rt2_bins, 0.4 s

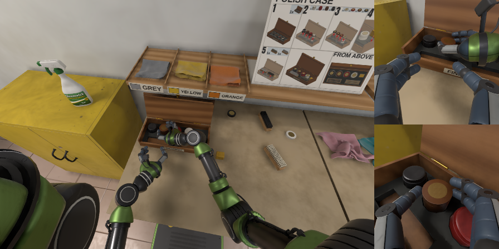R 558 206 855, 68 61 -40, 71 -69 16, 48, tips 0 -33 146, 12 31 147, -12 33 147. L 403 214 890, 92 21 -33, 22 -98 1, 56, tips 0 37 145, 12 -36 147, -12 -36 147. Base. Camera 104 11 1531, 59 9 -80, 14 -99 0

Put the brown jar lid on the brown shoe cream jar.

0 128 128 131 128 128 128 162 128 128 128 128 128 128 128 128 128 128 128 128 128 128 128 142 128 128 128 128 128 128 128 128 128 128 128 128
